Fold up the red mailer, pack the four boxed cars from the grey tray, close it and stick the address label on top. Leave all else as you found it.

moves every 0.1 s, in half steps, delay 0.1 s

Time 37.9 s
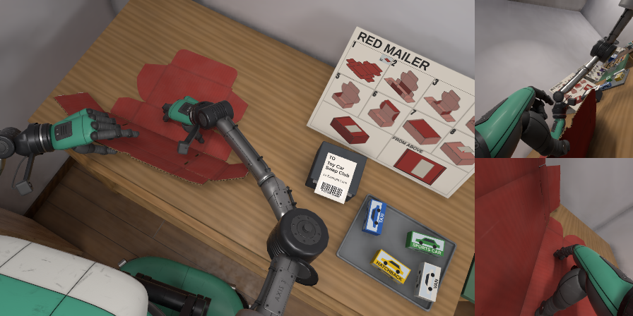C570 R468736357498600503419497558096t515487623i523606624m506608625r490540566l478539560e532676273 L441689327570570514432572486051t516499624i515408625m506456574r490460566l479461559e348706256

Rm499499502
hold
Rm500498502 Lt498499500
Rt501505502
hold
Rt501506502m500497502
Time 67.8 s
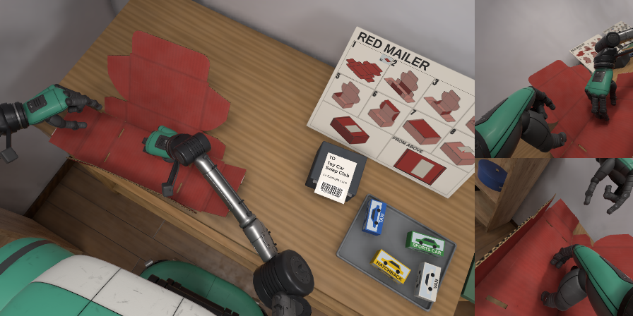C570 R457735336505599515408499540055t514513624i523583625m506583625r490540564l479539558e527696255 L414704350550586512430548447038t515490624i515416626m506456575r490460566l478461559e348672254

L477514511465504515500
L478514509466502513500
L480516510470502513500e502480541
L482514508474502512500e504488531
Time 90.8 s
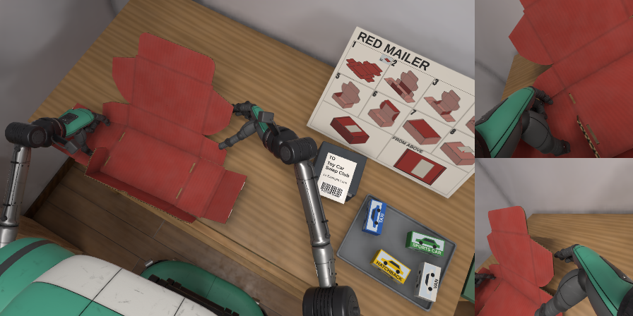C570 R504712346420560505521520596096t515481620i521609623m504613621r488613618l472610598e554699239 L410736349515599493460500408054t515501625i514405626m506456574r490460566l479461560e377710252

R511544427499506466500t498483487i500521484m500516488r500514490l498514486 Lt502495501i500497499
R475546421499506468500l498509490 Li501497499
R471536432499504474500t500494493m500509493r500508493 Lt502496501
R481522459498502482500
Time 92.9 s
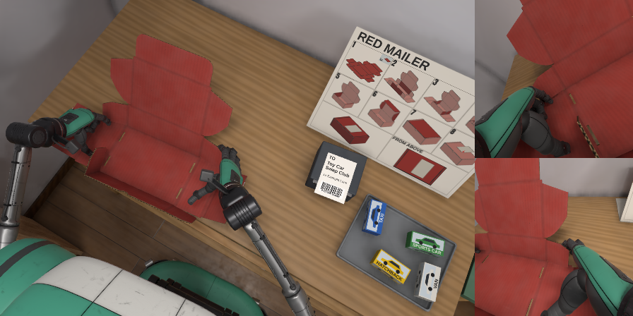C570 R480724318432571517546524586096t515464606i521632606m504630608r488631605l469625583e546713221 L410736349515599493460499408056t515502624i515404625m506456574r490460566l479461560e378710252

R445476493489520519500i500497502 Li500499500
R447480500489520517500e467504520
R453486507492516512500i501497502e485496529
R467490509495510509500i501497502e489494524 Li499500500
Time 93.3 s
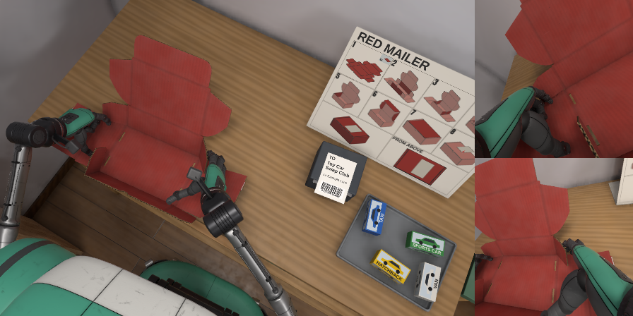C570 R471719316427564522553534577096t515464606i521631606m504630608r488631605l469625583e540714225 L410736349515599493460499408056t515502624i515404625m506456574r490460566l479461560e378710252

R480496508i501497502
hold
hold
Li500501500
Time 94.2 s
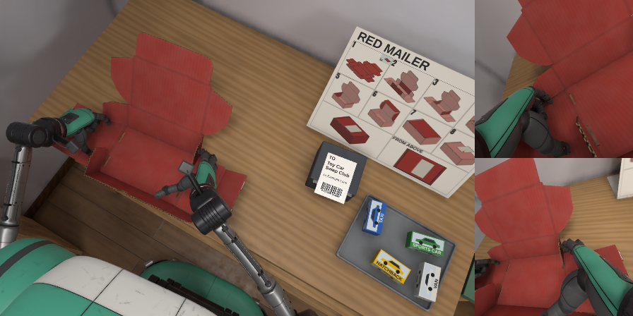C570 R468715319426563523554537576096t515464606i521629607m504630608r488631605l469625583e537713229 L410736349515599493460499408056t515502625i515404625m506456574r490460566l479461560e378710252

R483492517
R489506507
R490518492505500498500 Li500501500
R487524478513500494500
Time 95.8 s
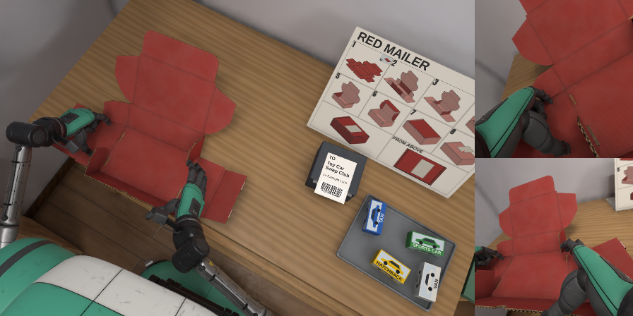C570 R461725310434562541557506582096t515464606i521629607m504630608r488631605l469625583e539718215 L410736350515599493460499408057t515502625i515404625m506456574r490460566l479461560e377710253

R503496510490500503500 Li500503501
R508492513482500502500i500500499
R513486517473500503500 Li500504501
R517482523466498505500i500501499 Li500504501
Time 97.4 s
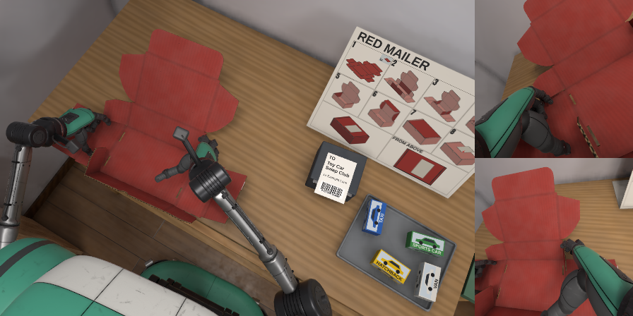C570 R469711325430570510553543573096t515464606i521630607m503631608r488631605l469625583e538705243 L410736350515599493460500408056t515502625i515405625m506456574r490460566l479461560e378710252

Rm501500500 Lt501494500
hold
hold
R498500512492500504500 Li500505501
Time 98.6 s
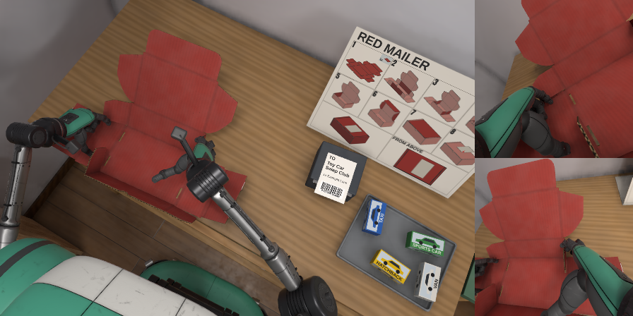C570 R467712323429569512553542574096t515464606i523630607m504631607r488631605l469625583e541705241 L410736349515599493460500408057t515502624i515404625m506456574r490460566l479461560e378710252

R483520475520502497500m501498501 Li500505501
R485518482515502499500i497499500
R490510492506500500500i497499501m501498502
R495506502i496499501m501497502
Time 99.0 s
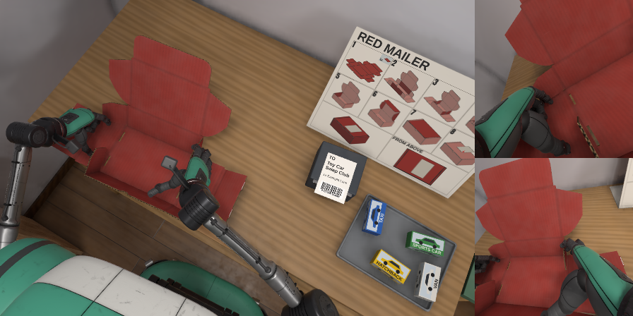C570 R464715318431569522555530578096t515464606i523630606m504632607r488631605l469625583e542708236 L410736349515599493460500408056t515502625i515405626m506456574r490460566l479461560e378710252

hold
Rm501496502 Li500505500
R495508502498500499500
R492518497504500499500i495498501m501496502
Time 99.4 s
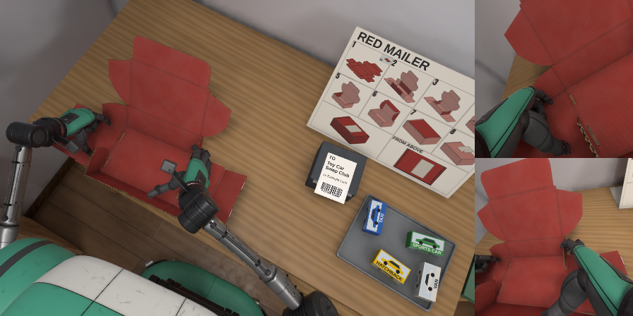C570 R464715318431569522555529578096t515464606i523630607m504632608r488631605l469625583e542708236 L410736350515599493460499408056t515502625i515405625m506456574r490460566l479461560e377710252

R489526490511500498500
R487528483513500498500m501495502 Lt501494500
R485530482513500498500i493497501
R487530483513500498500
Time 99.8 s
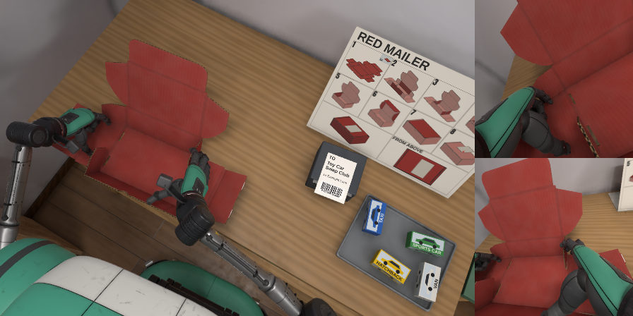C570 R463718315433568530556519581096t515464606i524630607m503631607r488631605l469625583e544711230 L410736349514599493460500408057t515502624i515404625m506456574r490460566l479461560e377710253

R488532485513502498500i492497501m502495503 Li501506501
R488534485513500498500
R487532489509500499500i491498501
R491524495503500499500e504502489
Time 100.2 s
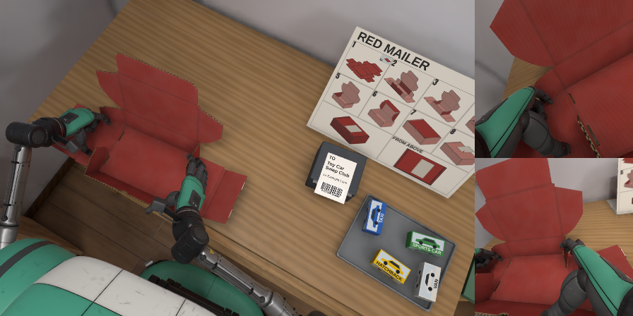C570 R461722312435566539556506582096t515464606i524630607m503631607r488631605l469625583e544713224 L410735349515599493461500408057t515502624i515404625m506456574r490460566l479461560e377710252

Ri490498501 Lt501493502
hold
Ri489498501m503495503 Li500506502
Rt500501501i491497502m502495504r500499501l500499502
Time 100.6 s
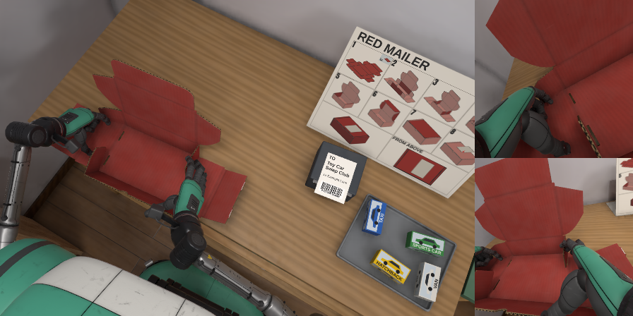C570 R461723312436566540557505582096t515464606i523630607m503631608r488631605l469625583e545713224 L410735350515599493461499408056t515502625i515405625m506456574r490460566l479461560e377710253

R495518502499504502500t500502503i496498501m501498502r500496504l501497504
R492526499508510503500t500508506i497494503m501496502r500494505l502495506
R494526500510512501500t500515510i497490505m501493503r500495504
R502516505506510500500t501524512i496486507m501490504 Li500505500
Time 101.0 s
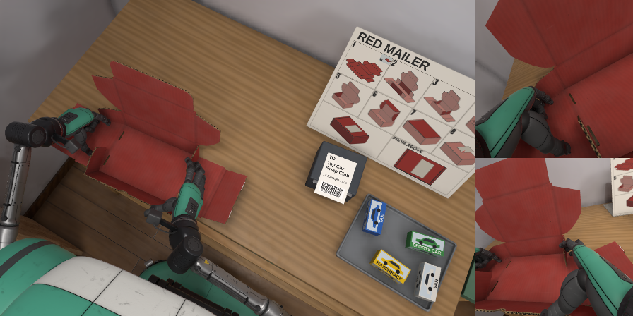C570 R461725311439563548561499579096t516470611i524624610m503631608r488625609l471621589e543715221 L410735350515599493461500408056t515502625i515405626m506456574r490460566l479461560e378710252

R509510510501510498500t500527512i497486506m501488505r500498501
R512512515498510499500t499528511i497488505m501489505r500498502l500499501
R508508518498510499500t499518506r500498502l500498502
R509504516498508499500t499513504i499495503m501496503r500497502
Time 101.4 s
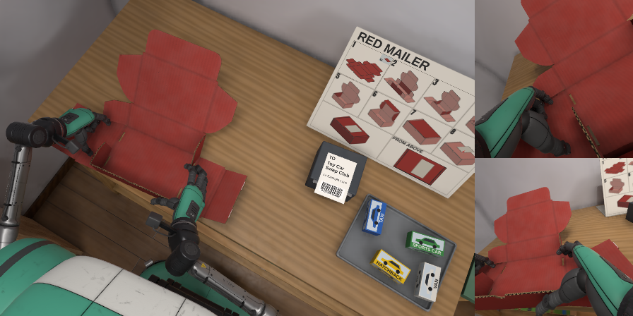C570 R463726313443563552566499575096t517499624i521609618m504619614r488623611l471618591e541715220 L410736350515599493460500408056t515502625i515405625m506456574r490460566l479461560e378710252

R507504511498506499500t499512503i500495503m500496503r500497503l501497503
Rt500514501i500493503m500494503r500496503l501496504 Lt500493500
Rt500519500i500491504m500492505r500494504l501494505
Rt500518499i500491503m500492504r500494504l500495504 Li501506500
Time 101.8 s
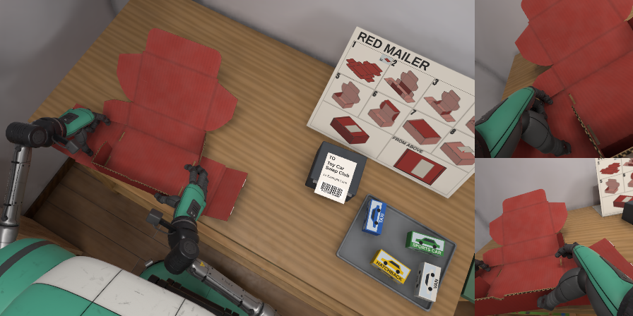C570 R464726313443563553567499574084t517508626i520601621m504613617r488618615l472614595e541716220 L410736349515599494461500408056t517502624i514405625m506456574r490460566l479461560e378710252

Rt500520499i500484506m500484508r500492505l500493505 Li502506501
Rt500523499i500485506m500486507r500488505l500491507 Lt497493501
Rt500517500m500489505r500488504l500491506 Lt496493501
Rt498466496i501516498m500506501r500496502l500496503 Lt494493501i503506501
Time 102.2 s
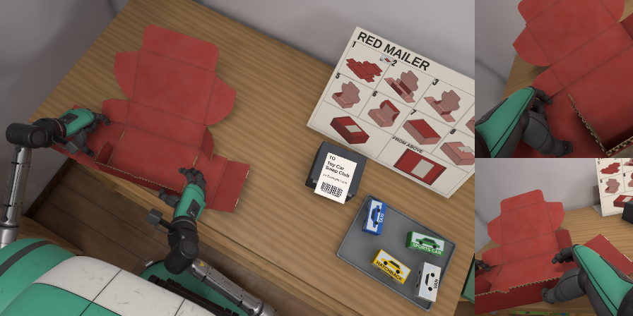C570 R464726313443563552567499574054t516522626i520585628m504597626r488605621l472604602e541716220 L410736349515599494461500408056t520502624i514404625m506456574r490460566l479461560e378710252

Rt498457493 Lt493494501
Rt499460492 Lt492494501
Rt500490497 Lt491493501i503506502
Rt500504502 Lt490493501
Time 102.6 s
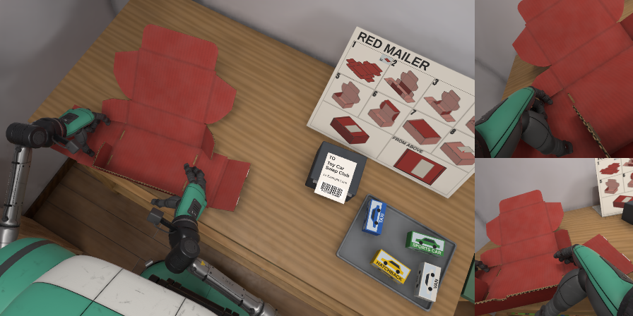C570 R464726313444564553568499574096t515481620i521604625m504606625r488606621l472603603e541716220 L410736350515599494462500408056t519502624i514405625m506456574r490460566l479461560e378710252

Rt500507503 Lt489493501
Lt489493500
Rt500501500i500502499m500501499r500501500l500502499 Lt488493500i503505501
R497500503t500493497i500508496m500507497r500507497l501504497 L499530496i504505501
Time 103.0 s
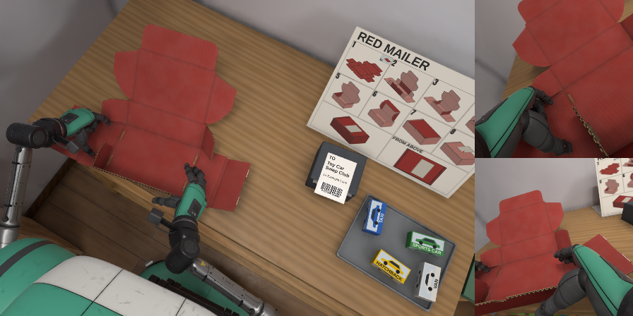C570 R464726313444563553568499574096t515488623i521604625m504606625r488606621l472604603e541716220 L410736349516599494462500408056t518502625i514406626m506456574r490460566l479461560e378710252

R494498500t500491495i500510494m500509495r500507496l501505496 L499512496t488493500
R501486496t500497499i500507497m500504499r500503498l500504497 L503476492500502500500t487493500
R513470492t500497498i500507496m500502499r500503498 L506430489503498503500t489494499
R545456482t500501500i500500499r500501500l498506496e542484490 L514392486506494506500t501501500i499499500
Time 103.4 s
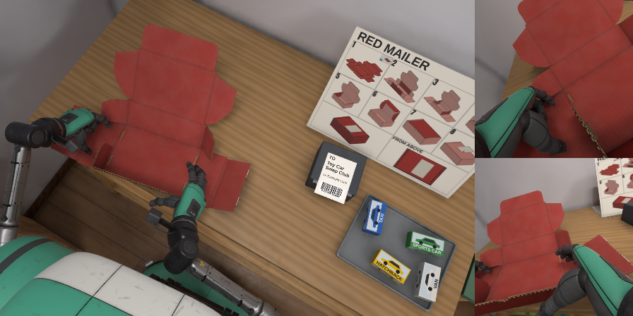C570 R465723313444564553568499574096t515482621i521613621m504613622r488612618l473605601e541716220 L410730348515599493462499407047t506495625i518410627m506456574r490460566l479461560e377710252

R578452473497500501500t500494496i500505496m500506496r500507496l499510492e570474476 L525384479505492510500t507505500i497495499
R588460485490494503500t503489493i500510493m500511492r500508494l498514488e577468481 L552410478504494512500t508506500
R574472512476488506500t500485489i500515488m500512490r500512491l497515485e564464506 L586452480504496512500t506504500
R553482536468484508500t498489491i500512490m500511491e542464536 L603494480504498512500
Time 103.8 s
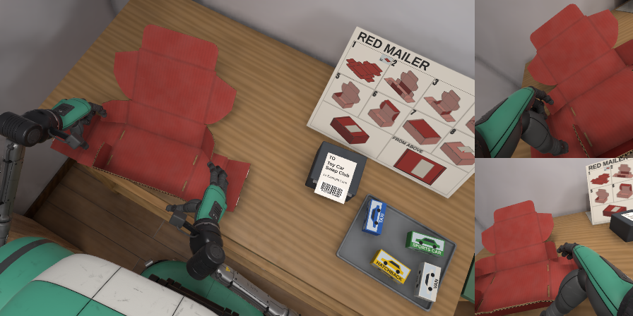C570 R481714311439567543564509576096t516468611i521625611m504624613r488624611l471620589e555710218 L423712344506600498467500406055t514501625i515405626m506456574r490460566l479461560e375707259

R534484546465484509500t499494494m500508494r500509493e523464553 L605516478504500512500
R526488547465484509500t500497496r500506495 L578544477503500510500
R522486544465484509500l499503496 L542572477
R520490545465482509500 L513592477
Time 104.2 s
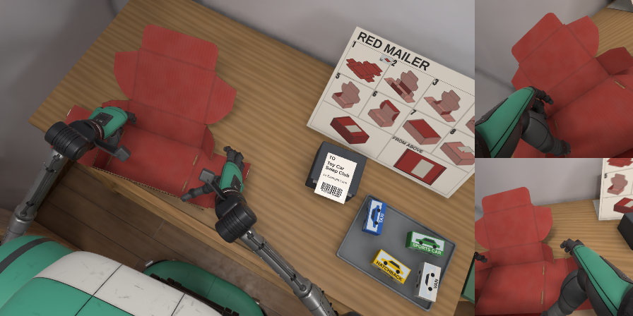C570 R486712319432570522555529578096t515464606i521630607m503630609r488631605l470623586e558703229 L436720340500600500467500406055t515501625i515405626m506456574r490460566l479461560e376708260

R516492550465482509500 L500592481
R499498551472486507500 L498578489
R479506546482492504500 L498562495
R474508531 L498540499
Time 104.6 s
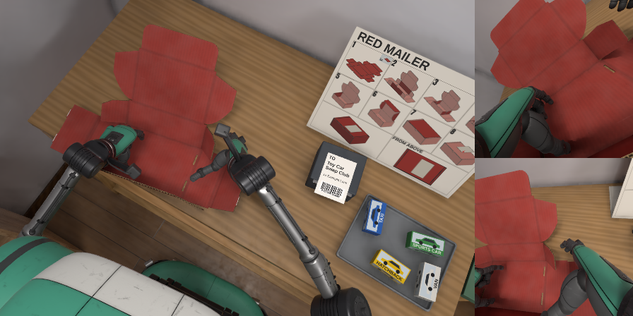C570 R486712328427569501545547576096t515464606i521630607m503630609r488631605l470623585e554698241 L436736338501600500467500406056t515502625i515405626m506456574r490460566l479461560e377710250

R484504515 L497528497
L498532495
hold
Lt500499500
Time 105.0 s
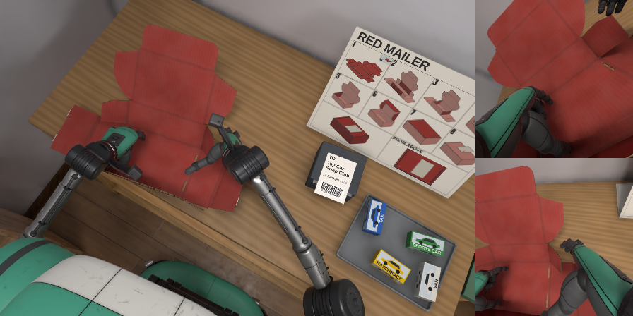C570 R484712329428569501546547576096t515464606i521630607m503630609r488631605l470623585e552697243 L436736338501600500467500406057t515502624i515404625m506456574r490460566l479461560e377710251

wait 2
Lt501498500
hold
R488502504501500498500
R470504506503498497500 Li501501500
R458506510
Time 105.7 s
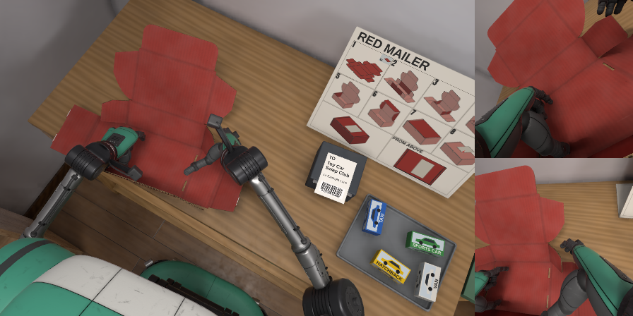C570 R481712329428570501546546576096t515464606i521630607m503630609r488631605l470623585e551698244 L436736337501600500467500406057t514502624i514404625m506456574r490460566l479461560e377710250

R459504515
R464502517
R469502516m501500499e483492517 Lt501497501
R474502514
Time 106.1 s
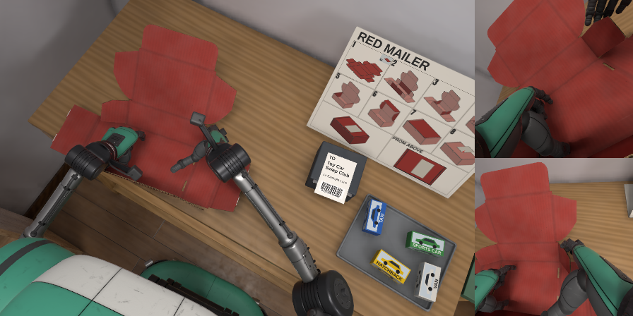C570 R474713332429570501546545577096t515464606i521630607m503631608r488631605l470623585e546697247 L436736337501600500467500406057t515502624i515404625m506456574r490460566l479461560e377710251

R476502513 Li501502501
R482502508
hold
Rm501499501 Lt502497501
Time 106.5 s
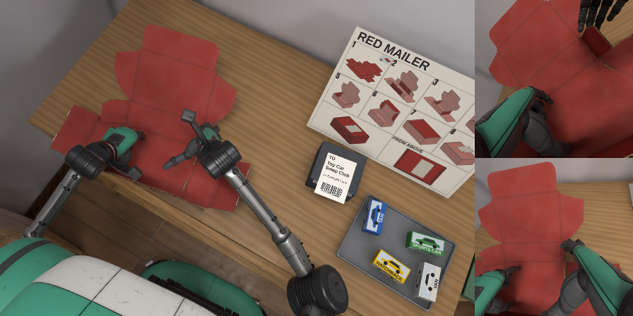C570 R471713333429570502546545577096t515464606i521630607m504631607r488631605l470623585e544696249 L436736337501600500467500406057t515502624i515404625m506456574r490460566l479461560e377710250

Li502502500
Rm501498501
Lt502496501
R494504498497502501500m501498501 Li501503501
R493506491499502502500
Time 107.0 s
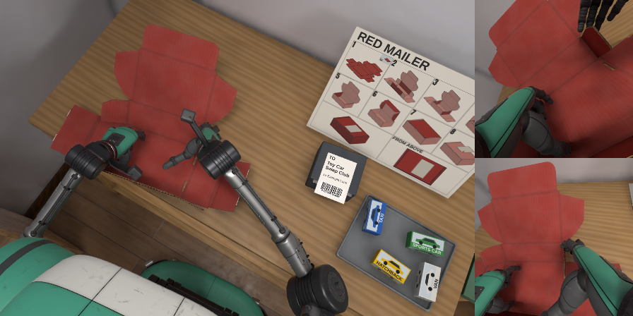C570 R471713333428570502546545576096t515464606i521630607m504631608r488631605l470623585e544697249 L436736338501600500467500406057t515502624i515404625m506456574r490460566l479461560e377710251

R488512479508502501500
R487518472517502500500
R484522467524502498500i499500500
R482524466526502499500
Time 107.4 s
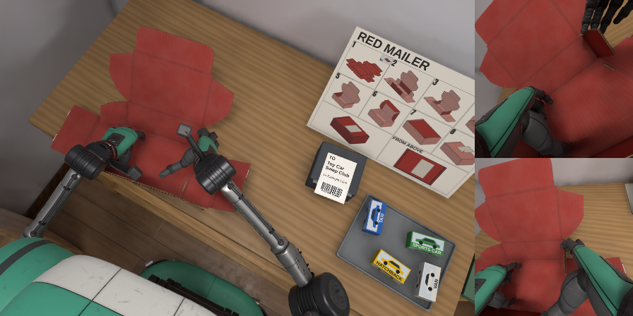C570 R469715327429570511548536580096t515464606i523630607m504631607r488631605l470624585e546701243 L436736338501600500467500406057t515502624i515404625m506456574r490460566l479461560e377710251

R482526466524502498500i497499501m501498502
R484528469524500498500i496499501 Lt501495502
R485532469524500498500
R485536469524500498500m501497502e511524451 Lt501495501i501504501
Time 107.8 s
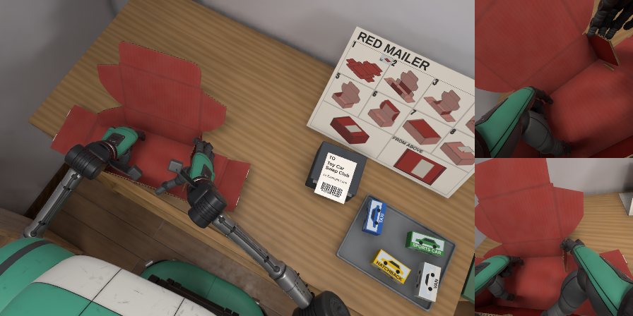C570 R466719321431568525549519585096t515464606i523630607m504632608r488631605l469624585e548707233 L436736338500600500467500406056t515502625i515404625m506456574r490460566l479461560e377710251

R487540472524500498500i495499500
R487540476520500497500m501496502 L497532497
R491528488511500498500m502496502
R494518498i494500499
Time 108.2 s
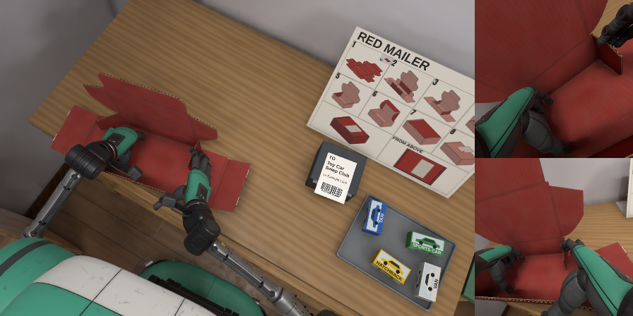C570 R464724316433565536550503586096t515464606i524630607m503632607r488631605l469624585e549711225 L436736337501600500467500406056t515502625i515404625m506456574r490460566l479461560e377710251

Ri493499500m502495503
Lt501495500
Rt500501500i493498501m502494503r500499501l501499501
R499510504497504501500t500505505i496494505m501492506r500494505l501497504
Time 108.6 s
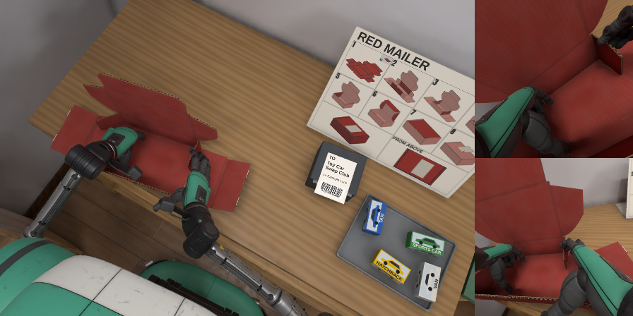C570 R464724316433565537550503586096t515464606i524631606m503632607r488631605l470623586e548711225 L436736337501600500467500406057t515502624i515404625m506456574r490460566l479461560e377710251

R501510509503510503500t500505506i497494506r500494505l501497504
R504512512505512504500t500510508i497489509m501488509r500490508l501495505 Li501505501
R510512514504510501500t500509507i497493505m501490507r500495504l501497503
R514510515501508498500t500507504i496494503m501496501r500495503l501497503 Lt502494501
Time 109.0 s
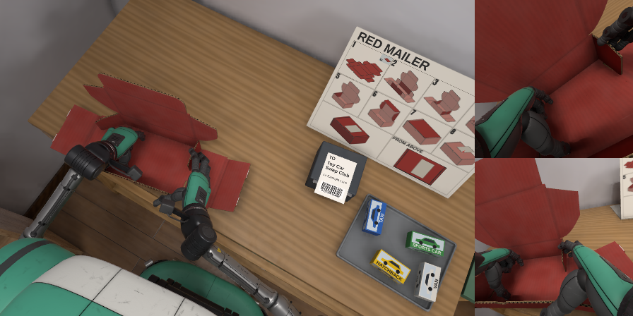C570 R466725318436562545556498583096t515474615i526622614m503623615r488621613l472616593e546713223 L436736337501600500467500406057t515502624i515404625m506456574r490460566l479461560e377710251

R514512515498508499500t500515507i496489504m501494501r500497502l500499501
R511514517498506499500t500508503i496494502m501498500l500499501
R507514515497504501500t499501500i496498501m501499501r500498502l500499501 Li501506500
R506512513t499494497i496503500r500498502l500498502
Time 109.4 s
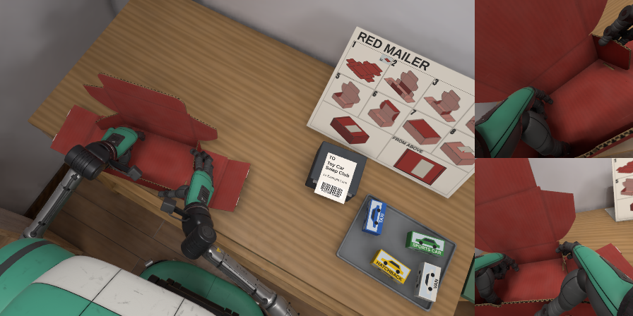C570 R467725320438562548559497581096t516482619i525615617m503621614r488618615l472615594e546713222 L436736337501600500467500406057t515502624i515404625m506456574r490460566l479461560e377710251

R503512510t499495498i496502500m501498502r500497502l500497502
Rt500499499i496500500m501496503r500497502l500497502
Ri496499501m501495504r500497502l500498502
R500510506496500501500t500502500
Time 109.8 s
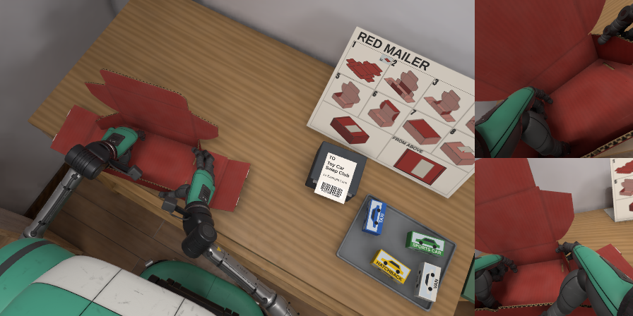C570 R468725321438562548559497580096t516478617i525615618m503622615r488615617l472612597e545713222 L436736337500600500467500406057t515502624i515404625m506456574r490460566l479461560e377710251

Li501507502
hold
Li501508502
R500512506 Lt501494502
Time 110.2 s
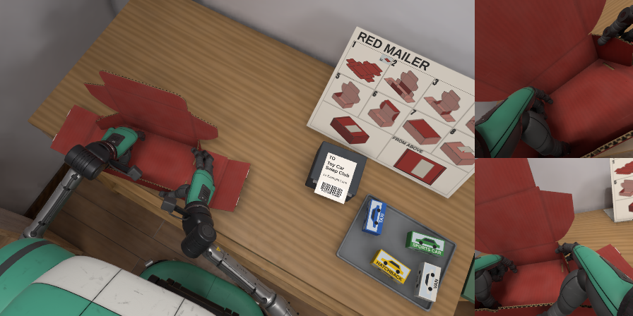C570 R468725321439563548560496580096t515480617i525614619m503622616r488614618l472611598e545713223 L436736337501600500467500406057t515502624i515404625m506456574r490460566l479461560e377710251

R502514507
R502516507495500502500 L497526497t501492501
R501518509492500504500 L495504496t500496500i500506500
R501518509e506494506 L494476498i500505500
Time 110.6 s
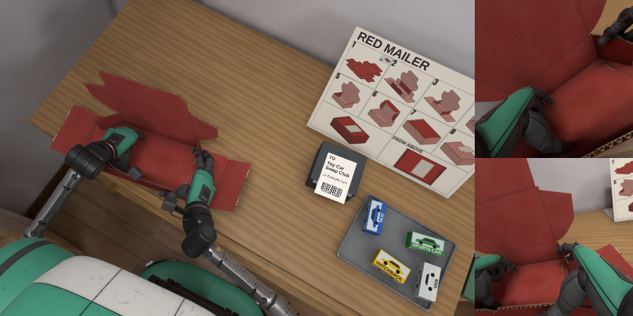C570 R468726321439563548560497580096t516480617i526614619m503622616r488614618l472611598e545713222 L436736337500600499467499406054t515499625i515404625m506456574r490460566l479461560e377710251

L494434500t500497500i500505500
R501514503 L493402502t499500500i500501500
L482398504501502492500t501482500i501518500m500500498r500500498l500500498
Rr500499500 L464410511499502485500t500499500i500501500m499500500r499500500l500499500
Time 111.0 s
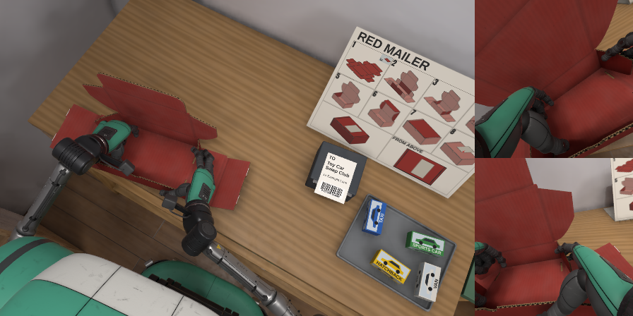C570 R468726322439563548560497580096t516480617i526613619m503623615r488614618l472611598e546712223 L433717337504600500467502406037t515490625i516419626m506456573r490460565l479461559e375708255

L443436516499502474500t500492500i500508500m500500499r500500499l500500499
L426460518499502468500t499507499i499491499m500500501r500500501l500500501
L413478522498502463500t500505499
L407484528496504464500
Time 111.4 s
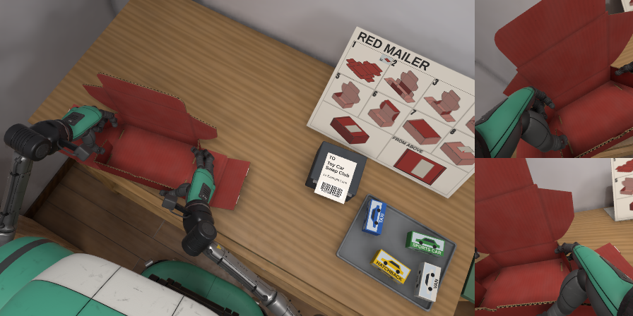C570 R468726321439563548560497580096t516480617i526613619m503623615r488614617l472611598e546712223 L421709340523597500466508406043t515493625i515413625m506456574r490460566l479461559e376709252

L400496536490508469500i500498500e500500517
L394510541486510474500t500502500i500498500
L395526543483512477500t500507500i500493500
L408542544482512479500t500510500i500490500
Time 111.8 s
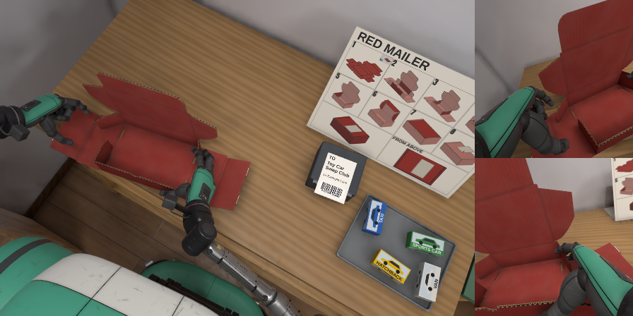C570 R468726322439563548560497580096t516480617i526613619m503623615r488614617l472611598e546712223 L401710347542590489462507408050t515498624i515408625m506456574r490460566l479461560e374707257

L436570541481514482500
L467586544483516488500t500501500i501500500
Rr500498501 L498572559489520494500t500503500i500497500
L519540573496522501500t500507499i500493499
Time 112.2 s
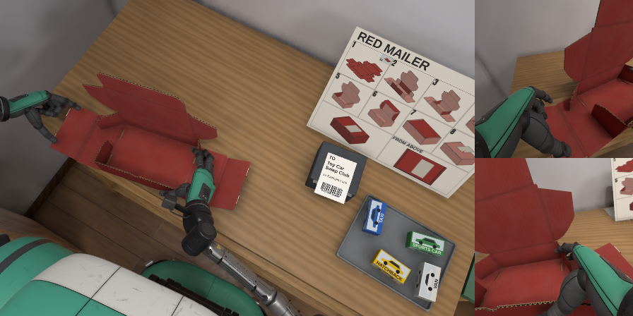C570 R468726322439563548560497580096t516480617i526613619m503623615r488614618l472611598e546712223 L393724356549583474451501413061t515505624i515402625m506456574r490460566l479461560e373703270

L524518568501518504500
Rr500499500 L522508552502514505500
L513504528
hold
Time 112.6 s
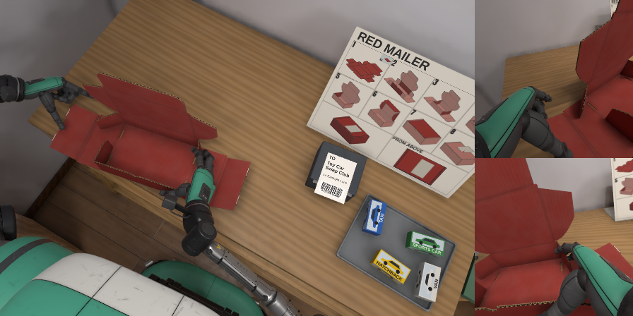C570 R468726322439563548560497580096t516480617i526613619m503623615r488614617l472611598e546712223 L397726366544584469442500419070t515512623i515396624m506456574r490460566l479461560e375697283

hold
hold
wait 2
L500500500
L501500498
